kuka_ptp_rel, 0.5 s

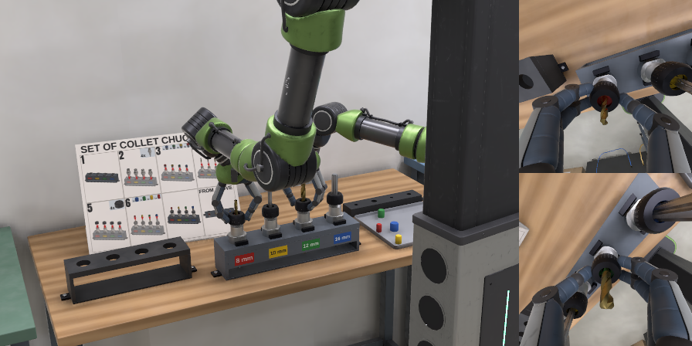R joints -26 0 97 6 -58 171, 484 -10 970, 0 0 -100, -83 -56 0, 33, tips 0 -26 145, 12 24 146, -12 24 146. L joints 1 13 82 36 -113 67, 509 167 969, 0 0 -100, -52 -86 0, 33, tips 0 26 144, 12 -25 146, -12 -24 146. Torso joints 821. Base. Camera -957 954 1690, 81 -47 -35, -51 -86 -3

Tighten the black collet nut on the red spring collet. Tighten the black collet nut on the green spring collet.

R: PTP_REL {A1 4.19, A2 1.93, A3 -2.31, A4 19.41, A5 -8.00, A6 -32.23}
R: GRIP(39.3)
R: SET_thumb({thumb_x 0.0, thumb_y -16.8, thumb_z 4.2})
R: SET_index({index_x 0.0, index_y 13.0, index_z 2.8})
R: SET_middle({middle_x 0.0, middle_y 13.4, middle_z 3.3})
L: PTP_REL {A1 1.33, A2 -4.49, A3 5.95, A4 3.77, A5 14.09, A6 20.85}
L: GRIP(38.7)
L: SET_thumb({thumb_x 0.0, thumb_y 14.4, thumb_z 3.8})
L: SET_index({index_x 0.0, index_y -11.6, index_z 2.5})
L: SET_middle({middle_x 0.0, middle_y -11.5, middle_z 3.0})
